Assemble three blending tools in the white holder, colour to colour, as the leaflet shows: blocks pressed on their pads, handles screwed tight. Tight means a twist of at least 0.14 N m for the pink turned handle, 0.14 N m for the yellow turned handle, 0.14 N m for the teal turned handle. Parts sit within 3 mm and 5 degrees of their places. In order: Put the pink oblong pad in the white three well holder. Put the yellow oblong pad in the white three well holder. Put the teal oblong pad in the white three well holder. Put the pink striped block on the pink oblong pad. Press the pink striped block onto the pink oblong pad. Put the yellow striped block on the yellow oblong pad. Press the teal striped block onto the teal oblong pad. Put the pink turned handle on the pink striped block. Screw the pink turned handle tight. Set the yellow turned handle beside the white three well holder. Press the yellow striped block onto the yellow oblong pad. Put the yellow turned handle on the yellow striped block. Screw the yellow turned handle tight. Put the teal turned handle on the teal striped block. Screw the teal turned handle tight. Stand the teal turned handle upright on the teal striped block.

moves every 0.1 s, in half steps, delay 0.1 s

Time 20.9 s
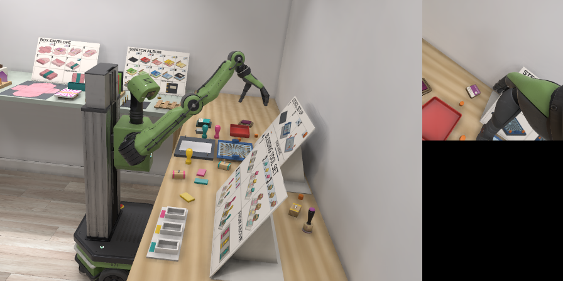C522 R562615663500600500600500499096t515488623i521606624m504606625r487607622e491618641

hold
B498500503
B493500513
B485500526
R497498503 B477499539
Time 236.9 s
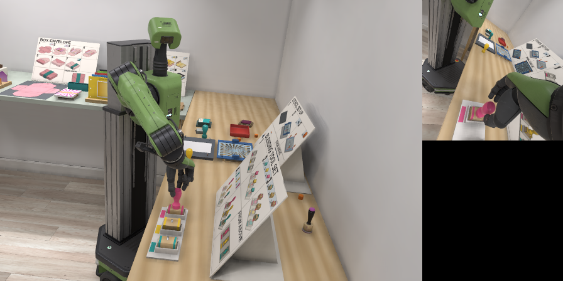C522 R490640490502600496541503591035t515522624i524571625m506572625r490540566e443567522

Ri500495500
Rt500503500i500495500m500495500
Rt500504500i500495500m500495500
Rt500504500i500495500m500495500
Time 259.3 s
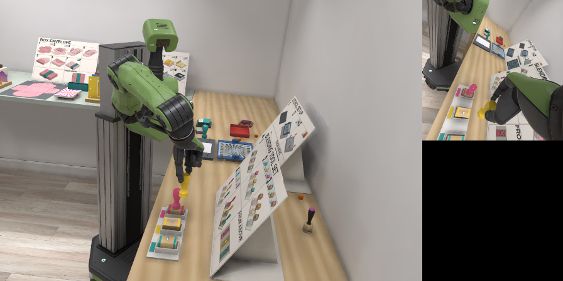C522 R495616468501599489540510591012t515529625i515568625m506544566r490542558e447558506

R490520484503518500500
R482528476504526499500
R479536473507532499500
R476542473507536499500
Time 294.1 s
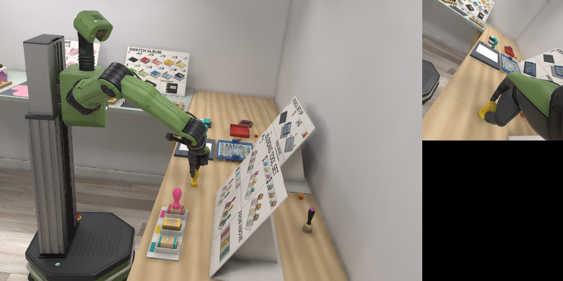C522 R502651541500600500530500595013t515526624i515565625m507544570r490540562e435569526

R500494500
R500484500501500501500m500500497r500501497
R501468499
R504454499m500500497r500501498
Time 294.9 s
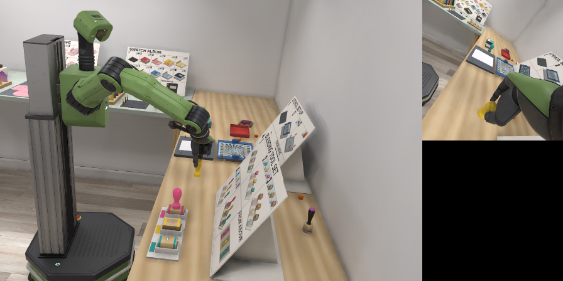C522 R504638541500600499531501595013t515526624i515565625m507544564r490542557e434565529

R516478499497506497500
R507492499
hold
hold
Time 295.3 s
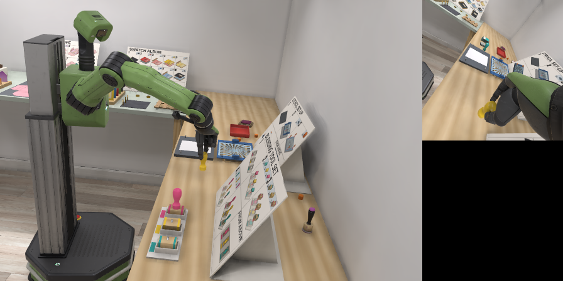C522 R508632541502600496535503594014t515526624i515565625m507545563r490542556e435562531

hold
B504500496
B514500484
B529499466
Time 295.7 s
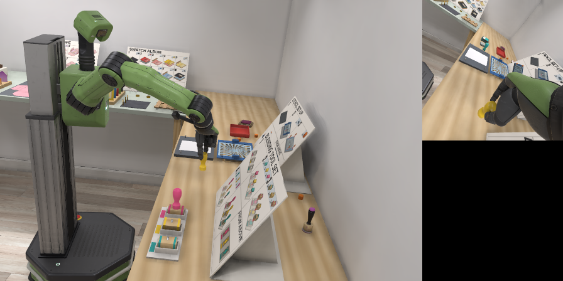C522 R508632539502600496536503593014t515526624i515565625m507545563r490542556e435562530

R504502499 B543498450
R504504496 B553497439
B559496433
B561496431
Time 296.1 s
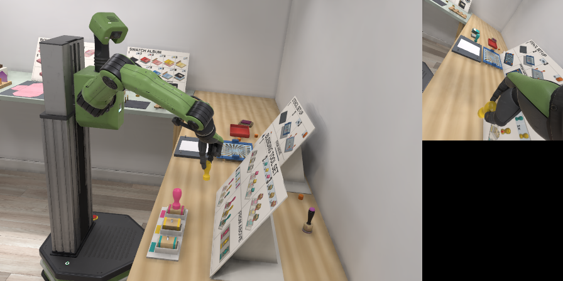C522 R512632520501600496549503587014t515526624i515565625m507545563r490542556e438562523

B558497436
B549497445
B537498457
B522499475
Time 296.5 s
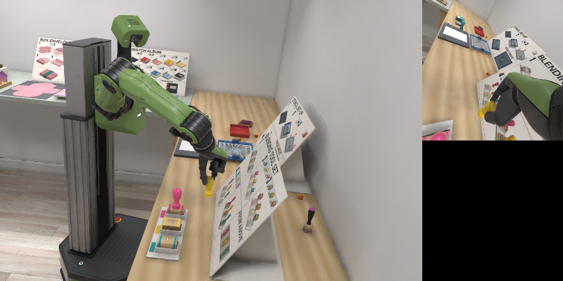C522 R513633493500600496565503576014t515526624i515565625m507545563r490542556e440562510

hold
R500496506
hold
hold
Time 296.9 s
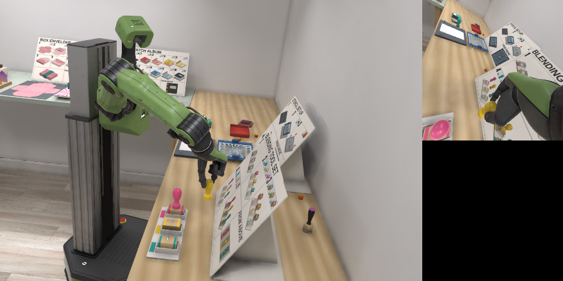C522 R513632492500600496566503575014t515526624i515565625m507545563r490542556e441562509

hold
Rt502513497m500500499r500501499
hold
hold
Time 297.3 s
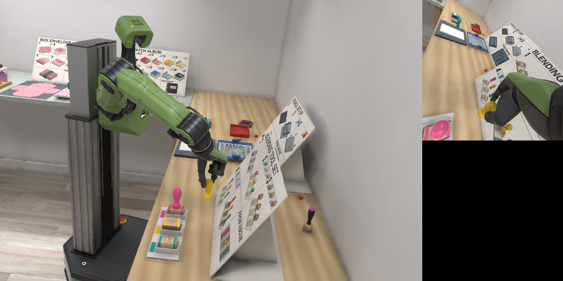C522 R513632492500600496566503575014t515526624i515565625m507545563r490543556e441562509

hold
R492502486500494500500
R479502470500486503500
R460504447500476503500
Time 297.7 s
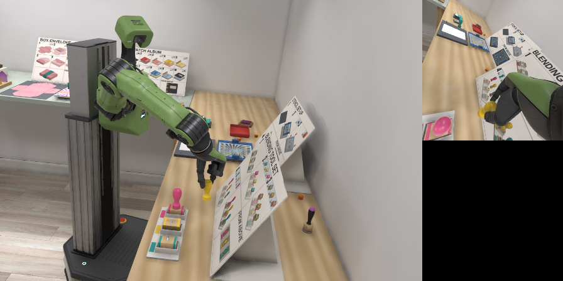C522 R512632490501600496564503577014t515526624i515565625m507545562r490543555e441562509

R446504432500468503500
R432504429503462503500
R426500435503460503500
R429496446504462501500
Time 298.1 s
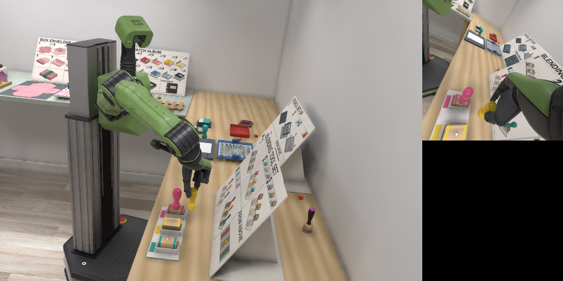C522 R498633475500600497541502591014t515526624i515565625m507545562r490543555e444573504

R437498461504464501500
R465510481501470501500
R493524498499474501500
R507526507497480500500
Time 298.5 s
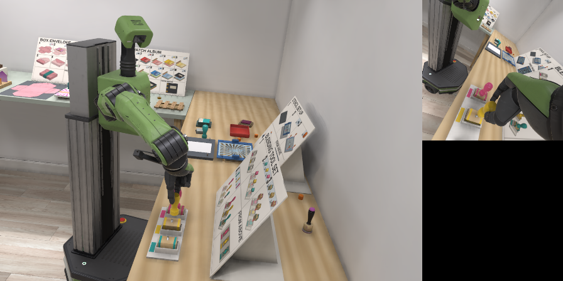C522 R489634470500600499522501598014t515526624i515565625m507545562r490543555e446578503

R507520507497486500500
R504510504
R501504501
hold
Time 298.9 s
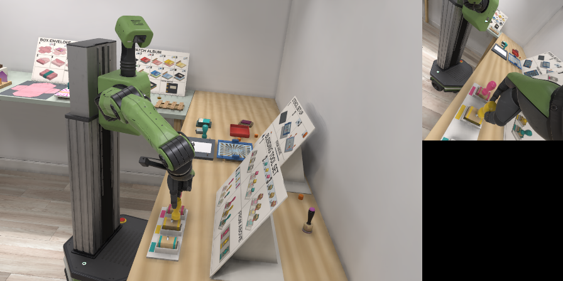C522 R491638471501600498514502599014t515526624i515565625m507545562r490543555e450580503

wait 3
R490498496501500501500
R483498491503500503500
R486500491
hold
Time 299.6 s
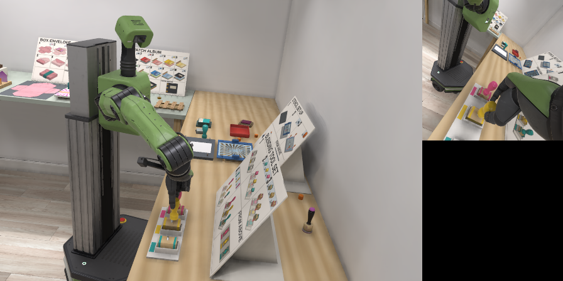C522 R489638470500600499514501599014t515526624i515565625m507545562r490543555e449581503

hold
hold
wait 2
R501500501499500501500
hold
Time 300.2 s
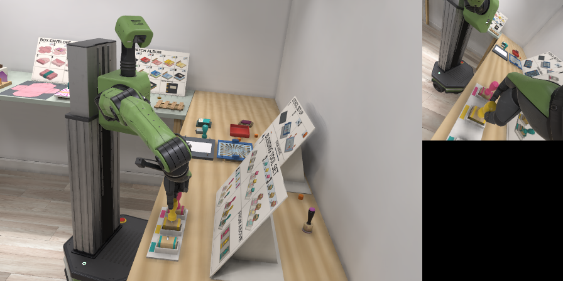C522 R488638470499600499514501599014t515526624i515565625m507545562r490543555e449582503

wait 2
R500500500
hold
R503502500
R503504500
hold
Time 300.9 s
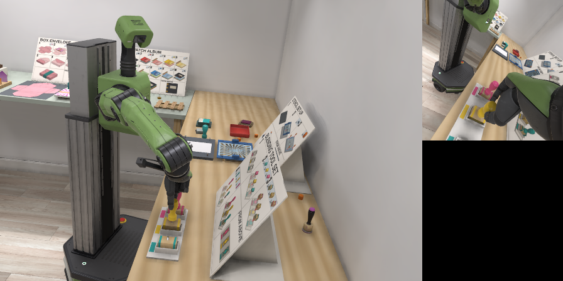C522 R489638469499600498514502599014t515526624i515565625m507545562r490543555e450582503

R500506500
R500508500
R500500500
R500496500500500500500
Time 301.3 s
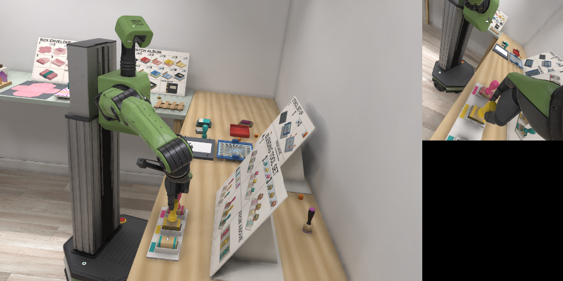C522 R489639470499600498514502599013t516526624i515565625m507545562r490543555e450582503

hold
hold
R500500500
hold
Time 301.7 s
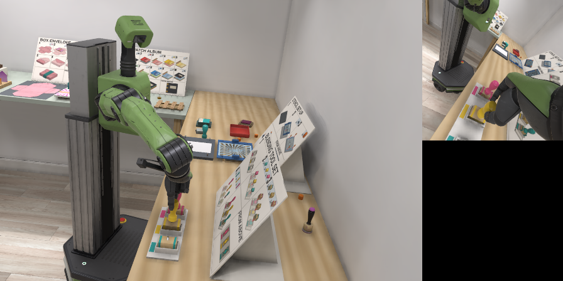C522 R489639469499600498514502599013t516526624i515565625m507545562r490543555e450582503

hold
R500498500
R500496500
hold
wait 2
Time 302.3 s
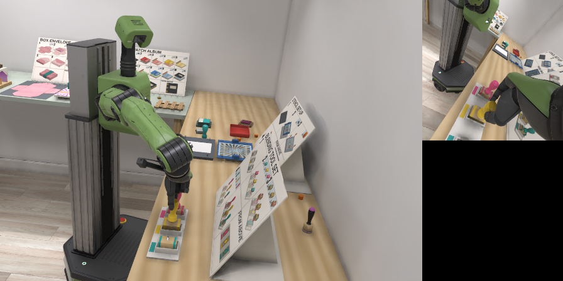C522 R489638469499600498514502599013t516526624i515565625m507545562r490543555e450582503

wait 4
R499500501501500499500
R496500504503500497500
R496502504503500497500
R497502503503500497500
R499504501
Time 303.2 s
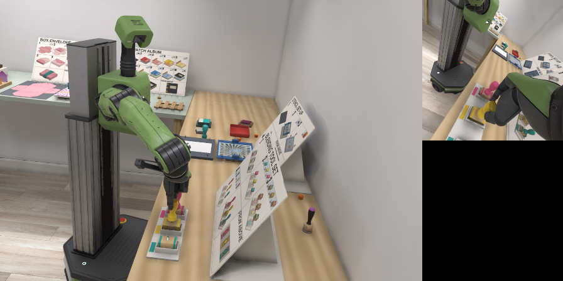C522 R488639470500600500514500599013t516526624i515565625m507545562r490543555e449582503

R499506501
R499508501
R500498500
hold
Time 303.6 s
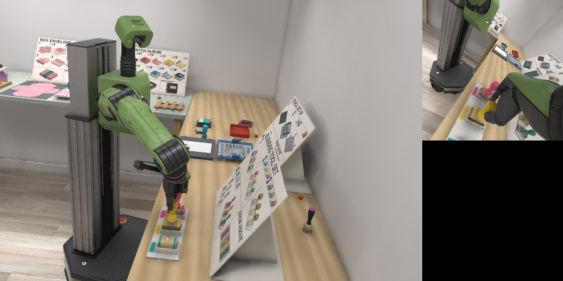C522 R488640470501600500514500599013t516526624i515565625m507545562r490543555e448582502

hold
hold
hold
Rt500513496
hold
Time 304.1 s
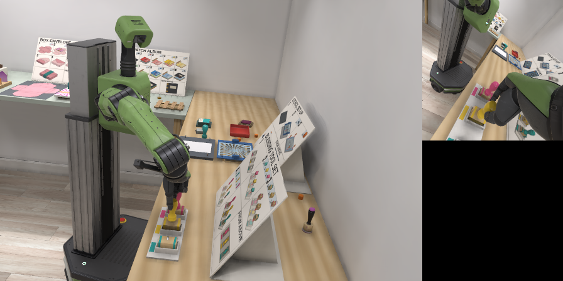C522 R488639470501600500514500599013t516526624i515565625m507545562r490543555e448581502

hold
R500498500
hold
hold
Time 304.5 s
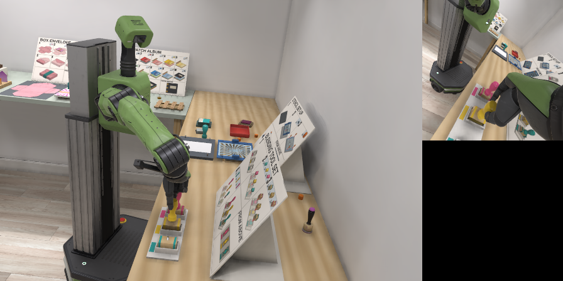C522 R488639470501600500514500599013t515527624i515565625m507545562r490543555e448581502

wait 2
R500498500500508500500
R500498500500518500500
R500498500503524500500
R500500500503528500500
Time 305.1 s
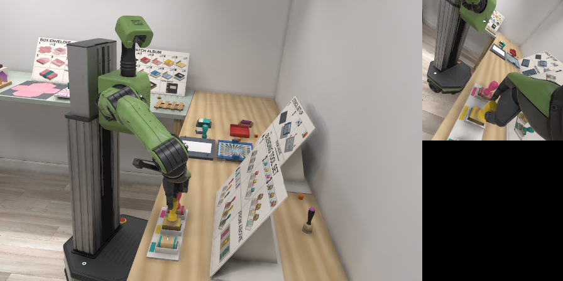C522 R488638470501600500520499598013t515527624i515565625m507545562r490543555e447581502

R501500501503526500500
R501500501503522500500
R501498501503518500500
R501498501503514500500
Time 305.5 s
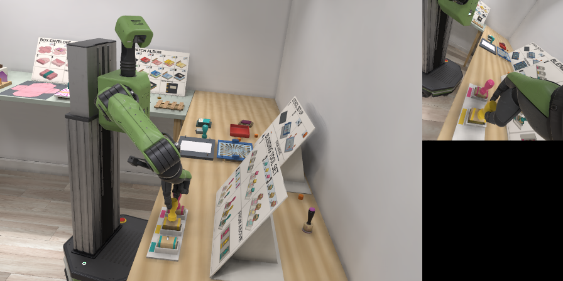C522 R488638470501600503538497592013t515527624i515565625m507545562r490543555e440579501

hold
R501500501
hold
hold
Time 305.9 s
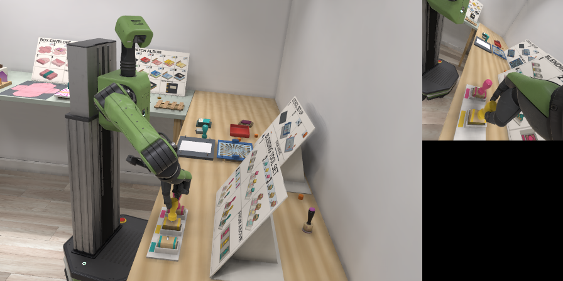C522 R489638470501600504543496590013t515527624i515565625m507545562r490543555e439578500

hold
R501500499500502500500
R501502499500504500500
R501504499
R500504497500502500500
R500506500
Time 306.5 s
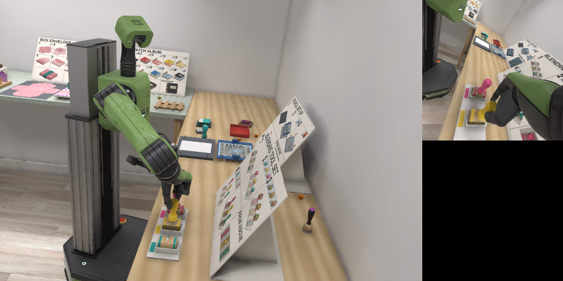C522 R489639470501600504544496590013t515527624i515565625m507545562r490543555e439578500

R500506500
R500506500500502500500
R500500500500500500500
hold
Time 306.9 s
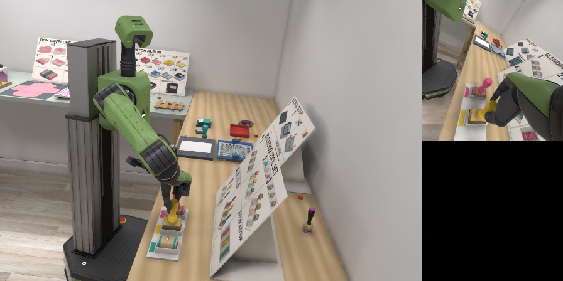C522 R489640470501600504545496589013t515527624i515565625m507545562r490543555e439579500

hold
hold
hold
Rt502513497
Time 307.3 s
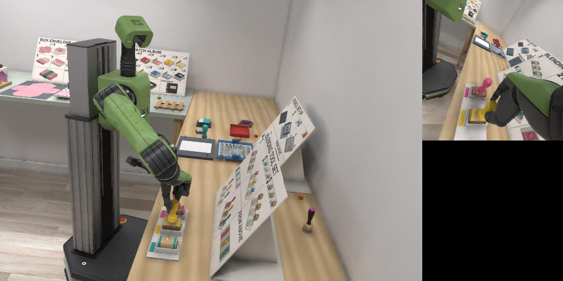C522 R489640470501600504545496589013t515527624i515565625m507545562r490543555e439579500

R501498501
R500492500
R500490500
hold
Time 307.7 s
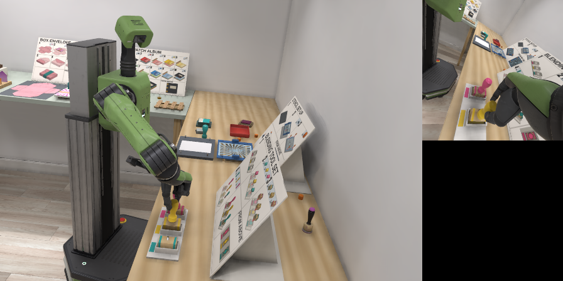C522 R489639470501600504545496589013t515527624i515565625m507545562r490543555e439579500

hold
hold
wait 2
R499500501501500499500
R497502503
